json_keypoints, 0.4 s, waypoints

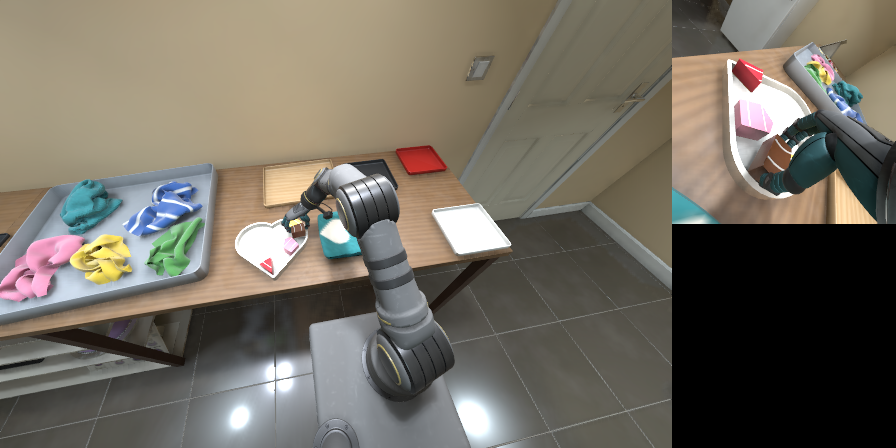R 499 195 52, 1 3 -100, -2 100 3, 43, tips 12 11 104, 18 67 105, 4 67 105. Base. Head -10 52. Camera 14 146 677, 61 -11 -79, -17 -98 0
{"arm": {"points": [498.6, 191.7, 172.4, 500.2, 163.1, 51.6, 498.7, 226.4, 53.2], "thumb": [12.5, 10.6, 104.2], "index": [18.0, 66.6, 105.5], "middle": [3.6, 66.6, 105.4]}, "base": [0.0, 0.0, 0.000], "head": [-0.175, 0.907]}

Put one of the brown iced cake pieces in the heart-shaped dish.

{"arm": {"points": [499.7, 192.0, 161.7, 501.1, 170.6, 41.1, 500.0, 219.5, 42.3], "thumb": [13.2, 16.2, 104.6], "index": [17.8, 63.5, 105.2], "middle": [3.6, 64.9, 105.2]}, "base": [0.0, -0.2, 0.000]}
